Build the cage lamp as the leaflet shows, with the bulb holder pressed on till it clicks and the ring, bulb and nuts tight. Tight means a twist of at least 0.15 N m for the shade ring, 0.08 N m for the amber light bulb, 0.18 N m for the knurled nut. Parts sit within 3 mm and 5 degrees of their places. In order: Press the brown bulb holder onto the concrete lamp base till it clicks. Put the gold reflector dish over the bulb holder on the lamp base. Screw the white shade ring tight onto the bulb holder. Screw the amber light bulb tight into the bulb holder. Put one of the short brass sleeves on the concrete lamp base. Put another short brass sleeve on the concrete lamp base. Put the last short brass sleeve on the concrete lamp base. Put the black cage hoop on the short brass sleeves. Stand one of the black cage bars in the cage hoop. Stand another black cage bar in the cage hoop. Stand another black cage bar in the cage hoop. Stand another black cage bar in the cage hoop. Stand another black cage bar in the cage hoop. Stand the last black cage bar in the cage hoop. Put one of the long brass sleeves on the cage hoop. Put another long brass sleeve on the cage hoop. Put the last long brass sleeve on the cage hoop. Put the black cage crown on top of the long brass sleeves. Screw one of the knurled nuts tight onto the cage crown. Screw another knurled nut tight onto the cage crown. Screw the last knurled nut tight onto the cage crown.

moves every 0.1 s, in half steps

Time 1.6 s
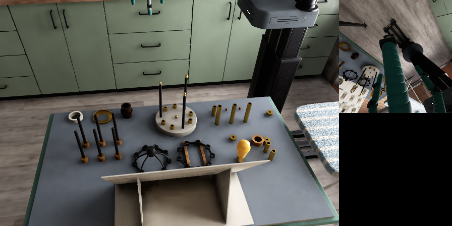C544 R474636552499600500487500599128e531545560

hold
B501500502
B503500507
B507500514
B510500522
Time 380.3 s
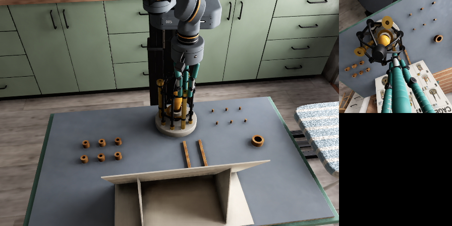C544 R511665448500600499590500543023e498545484

hold
hold
R500502500500498500514
R500502500500498500507
hold
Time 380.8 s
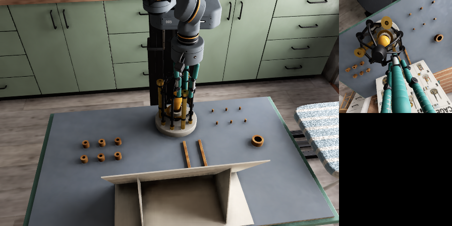C544 R511665448500600499590500543031e498545484

hold
R500498500500492500500
R500498500500456500500
R500498498500414500500
R500500500500394500500
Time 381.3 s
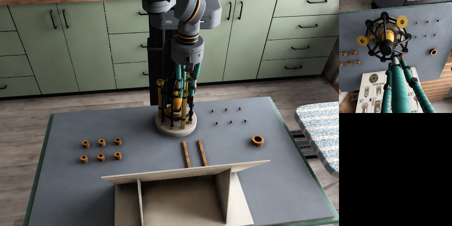C544 R511665448500600499571500570031e498545484

R500500500500392500500
R500500500500392500500
R500500500500392500500
R500500500500392500500
R500500500500390500500
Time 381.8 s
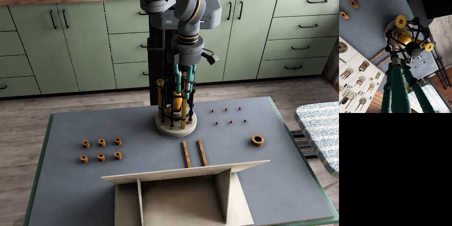C544 R511665448500600499468501595031e497546484

R500500500500390500500
R500500500500392500500
R500500500500392500500
R500500500500392500500
R498500500500392500500
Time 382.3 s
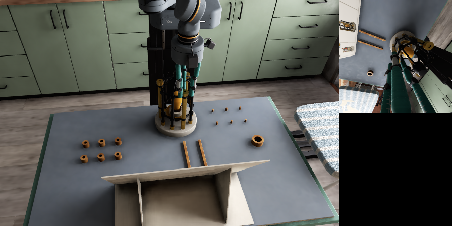C544 R511665448500600499402501521031e496547485

R498500500500392500500
R500500500500392500500
R500500498500392500500
R500500498500390500500
R500500500500390500500
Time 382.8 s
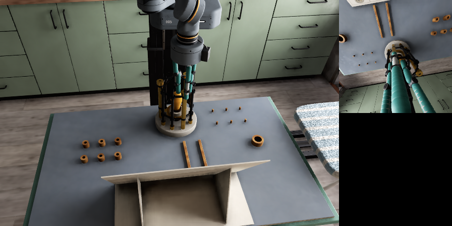C544 R511665448501600499431500427031e495547485

R500500500500392500500e495504503
R500500500500392500500
R500500500500392500500
R500500500500392500500
R500500500500392500500
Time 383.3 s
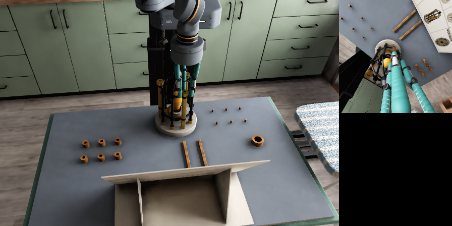C544 R511665448501600500526499403031e494548486

R500500500498392500500
R500500500498390500500
R500500500500390500500
R500500500500392502500
R500500500498400500488
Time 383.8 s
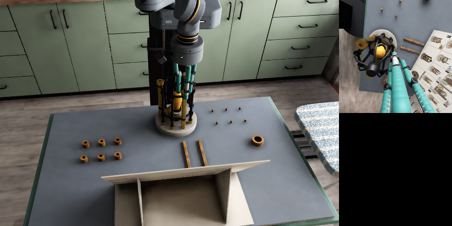C544 R511665448500600499596499472031e494548486

R500500500500436500500
hold
hold
hold
R500500500500500500494
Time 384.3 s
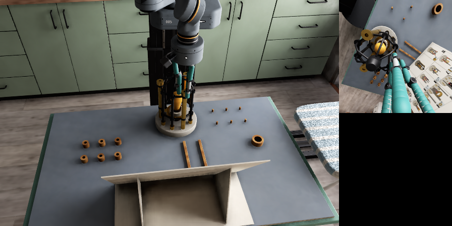C544 R511665448501600500600499490024e494548486

R500500500500508500500
R500502500500550500500
R500502500500594500500
R500502498500612500500e497502503
R500502498500616500500
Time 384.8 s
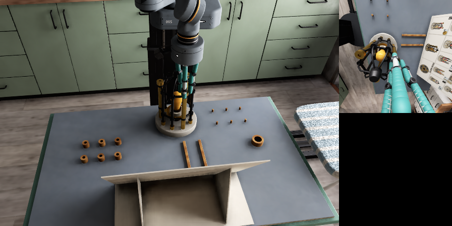C544 R511665448500600499578499437023e494548486

R500502498500616500500
R500502498500616500500
R500502498500618500500
R500502498500618500500
R500502500500616500500
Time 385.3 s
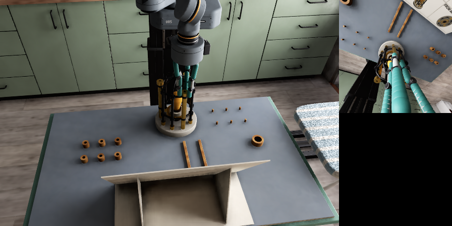C544 R511665448500600499479499402023e495548486

R498502500500616500500
R498502500500616500500
R498502500500616498500
R498502500500618498500
R498502500500618500500e498502500
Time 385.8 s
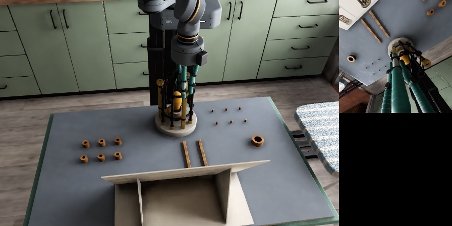C544 R511665448500600499401500485023e496547485

R500502500502616500500
R500502500500616498500
R500502500500618500500
R500502500500618500500
R500502500500616500500
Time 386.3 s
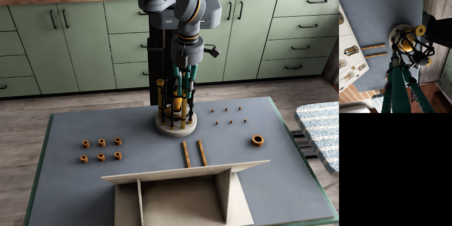C544 R511665448500600499442501581023e496547485

R500502500500616498500
R500502502500616498500
R500502502500616500500
R500502500502618500500
R500502500502618500500
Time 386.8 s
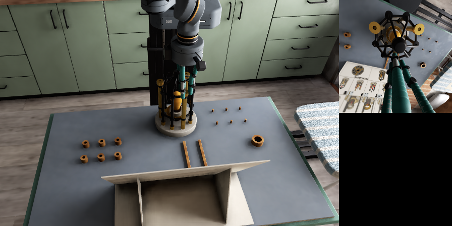C544 R511665448501600499546500589023e497546484

R500502500500616500500
R502502500500608500500
R502502500500568500500
R502502500500524500500
hold
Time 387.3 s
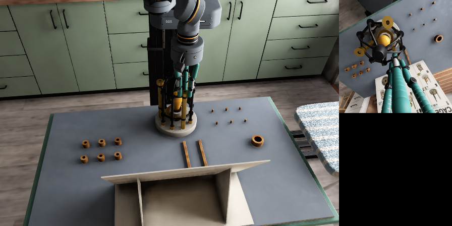C544 R511665448500600499590500544023e499545483

hold
R500502500500500500514
R500502500500500500507
hold
R502500500500498500500
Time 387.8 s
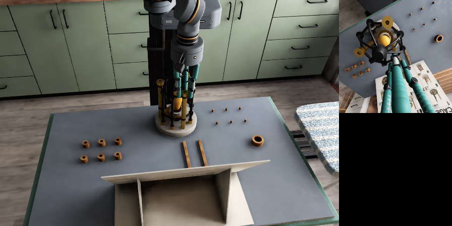C544 R511665448500600499590500544031e499545483

R502500500500490500500
R500498500500454500500e491504506
R500498500500414500500
R498498500500394500500
R500500500500392500500
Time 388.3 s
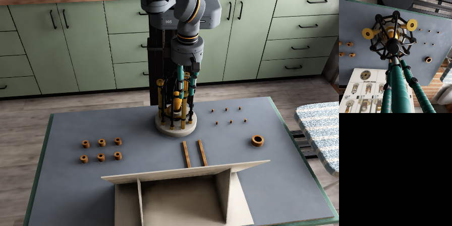C544 R511665448500600499545501589031e497546484

R502500500500392500500
R500500500500392500500
R498500500500390500500
R500500500500390500500
R500500498500392500500
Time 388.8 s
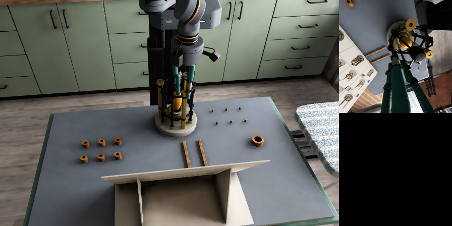C544 R511665448500600499447501585031e497546485

R502500498500392500500
R500500500500392500500
R498500500500390500500
R500500500500390500500
R500500500500392500500
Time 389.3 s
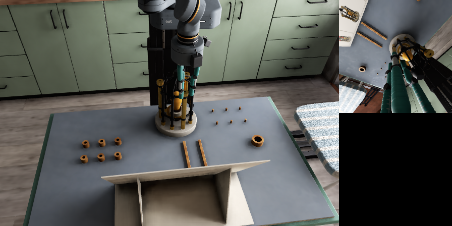C544 R511665448500600499400500508031e496547485

R500500500500392500500
R500500500500398500488
R500500500500436500500
hold
hold
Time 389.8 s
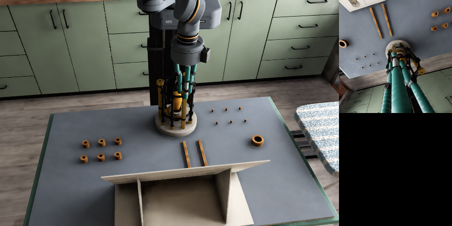C544 R511665448501600499418500443024e495547485

hold
hold
R500500498500506500494
R500502498500542500500
R500502500500580500500e498504500
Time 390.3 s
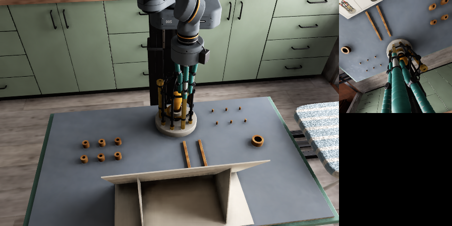C544 R511665448501600499411500454023e495547485

R500502500500596500500
R498502500500598500500
R498502500502598500500
R498502500502600500500
R498502500500600500500
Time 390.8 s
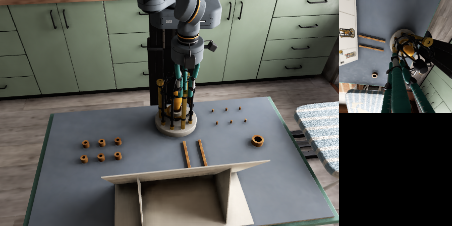C544 R511665448500600499414501552023e496547485

R498502500500600500500
R498502500500600500500
R498502500500598500500
R500502500500598500500
R500502500500596500500
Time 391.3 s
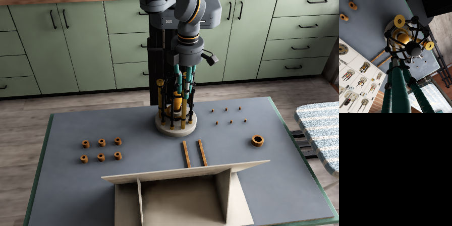C544 R511665448500600499490501600023e497546484

R500502502500572500500
R500502502500548500500
R500502502500538498500
R500502502500536498500
R500502502500534500500
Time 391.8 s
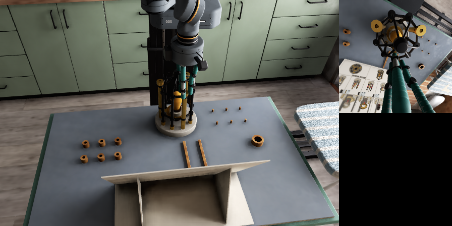C544 R511665448501600499531501595023e497546484

R500502502502534500500
R500502502502536500500
R500502502500536500500
R500502502500536500500
R500502502500536500500
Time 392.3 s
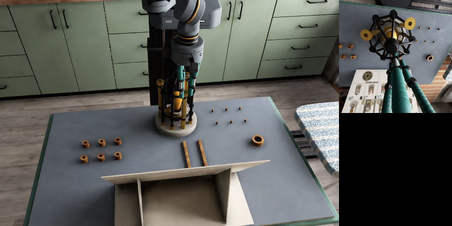C544 R511665448500600499561501579023e498545484

R500502502502538500500e496504501
R500502502502538500500
R500502502500538500500
R502502502500538500500
R502502500500538500500
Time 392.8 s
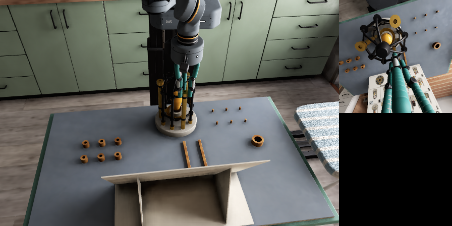C544 R511665448500600499582500558024e498546484

R502502500500536500500
R502502500500524500500
hold
hold
R500502498500502500514
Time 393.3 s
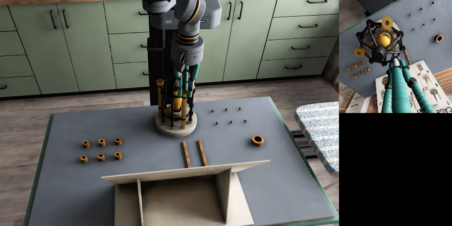C544 R511665448500600499590500543023e498545484

R500502498500500500507
hold
hold
hold
hold
R500488500
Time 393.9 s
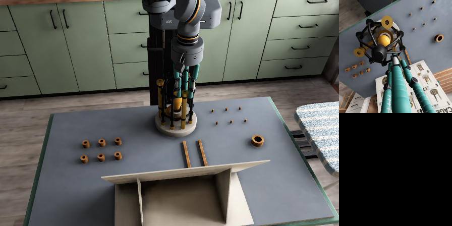C544 R511665448500600499590500543031e498546483

R500474500
R500452500
R500434502
R502418502
R505410505502500500513
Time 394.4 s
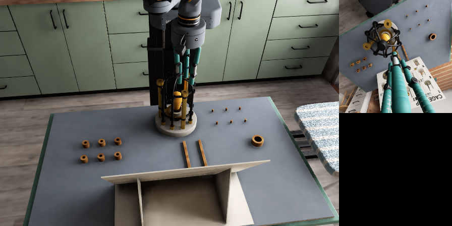C544 R511648449501600499590500543031e495540493

R518418523
R532432542502500500526
R541452552500500502500
R541468554500500502527
R530482542502500502500
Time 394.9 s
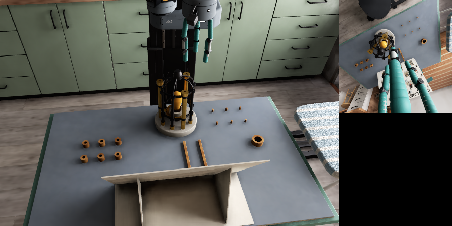C544 R520634460500600498590501543065e495535508

R518490525502500500523
R509496510
R503500503
hold
R500500500502500500507
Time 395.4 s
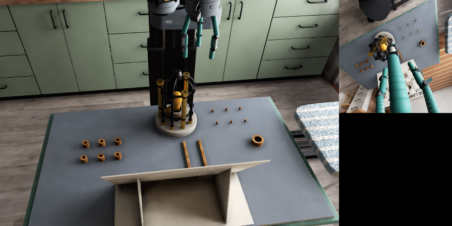C544 R521633463501600499590500543084e495534510

hold
hold
hold
hold
hold
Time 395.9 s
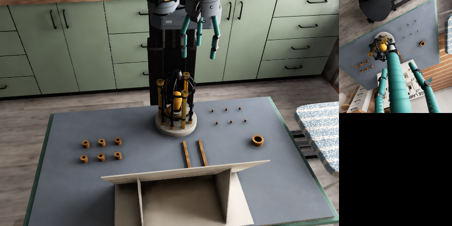C544 R521633463501600499590500543090e495534510

hold
hold
hold
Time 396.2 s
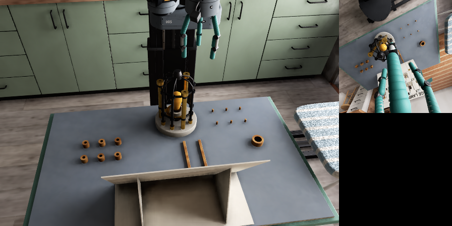C544 R521633463501600500590500543090e495534510

hold
hold
hold
hold
hold
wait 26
done
